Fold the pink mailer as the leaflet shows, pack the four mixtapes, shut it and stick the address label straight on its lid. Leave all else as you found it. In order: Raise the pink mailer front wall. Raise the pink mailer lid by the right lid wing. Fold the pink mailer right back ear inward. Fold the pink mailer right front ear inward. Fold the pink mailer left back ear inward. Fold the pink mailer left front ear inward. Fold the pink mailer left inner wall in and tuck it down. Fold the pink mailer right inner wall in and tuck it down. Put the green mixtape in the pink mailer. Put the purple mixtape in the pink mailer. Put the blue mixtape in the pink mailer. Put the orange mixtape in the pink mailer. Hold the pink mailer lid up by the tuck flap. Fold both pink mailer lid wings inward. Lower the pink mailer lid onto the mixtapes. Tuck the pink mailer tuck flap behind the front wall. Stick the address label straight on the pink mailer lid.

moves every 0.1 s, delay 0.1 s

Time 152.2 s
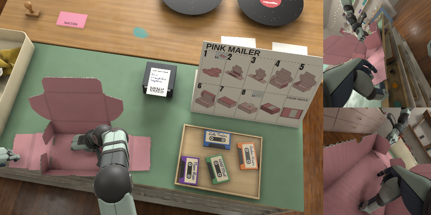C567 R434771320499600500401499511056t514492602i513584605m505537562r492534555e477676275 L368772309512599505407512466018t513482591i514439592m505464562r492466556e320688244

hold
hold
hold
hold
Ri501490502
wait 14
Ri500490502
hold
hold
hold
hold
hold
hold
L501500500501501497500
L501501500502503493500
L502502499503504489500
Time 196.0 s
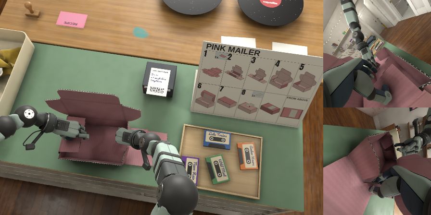C567 R473765330504593537402498517000t513530605i517541605m503544605r489546602e513669267 L433752326522597498403522511027t518491591i514439592m505464562r492466556e359686278

hold
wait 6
Lt500500499
hold
hold
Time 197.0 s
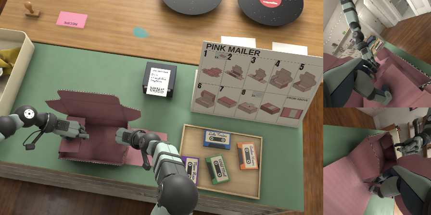C567 R473765330504593537402498517000t513530605i517541605m503544605r489546602e513669267 L433752326522597498403522511027t518491591i514439592m505464562r492466556e359686278

hold
Rt503509497i500496498r500499500
hold
Lt498501500i500501500
L499501499t496497500i500504500
L497501499t496492500i501508500
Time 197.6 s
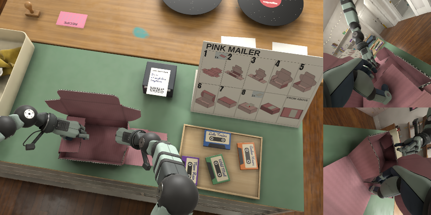C567 R473765330504593537402498517000t513531604i518541605m503544605r489547603e513669267 L433752326522597498403523511026t517490591i514440592m505464562r492466556e359686278

L495502500t498488500i501505500
L494502500500501500500t500488500i501505500
L493502500t500491500i500505500
L493502500t500493500i500504500
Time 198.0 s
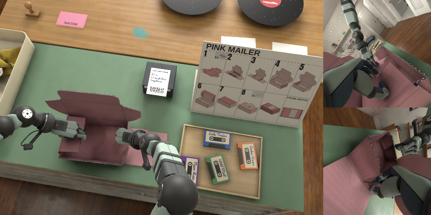C567 R473765330504593537402498517000t513531604i518541605m503544605r489547603e513669267 L430753326522597498403522511010t515478591i515447592m505464562r492466556e358686277

L494503500t500497500i500501499r500500499
L495503500t500499499i502507497m500500499r500500498
R500500500 L496503500500501503500t501492495i503514492m500500498r500500497
L497503500501501508500t502486492i504518488m500500497
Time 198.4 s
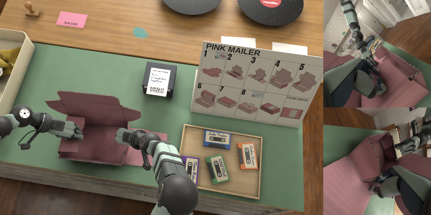C567 R473765330504593537402498517000t513531604i518541605m503544605r489547603e513669267 L428754326521598498403521512000t515471588i516455589m505464561r492466554e358686277

L499502500502500512500t501488494i502511493m500500497r500500498
L500501500502500514500t499503504i498491505m500500502r500500502
L500500500501500514500i498489505m500500502
L500500500501500515500i498488505
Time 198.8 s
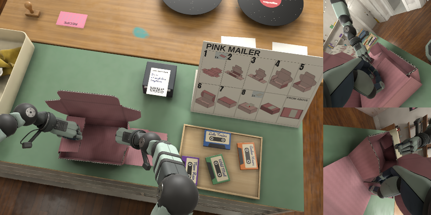C567 R473765330504593537402498517000t513531604i518542605m503544605r489546603e513669267 L427755327502600500401502512000t515469589i516454589m506464561r492467555e366679277

Rt502508498i499495498m501496498r500498499 L501500500502500515500i498491504m500500502
L501500501502500515500i498493504
L501501500502500513500
L501501500502500510500
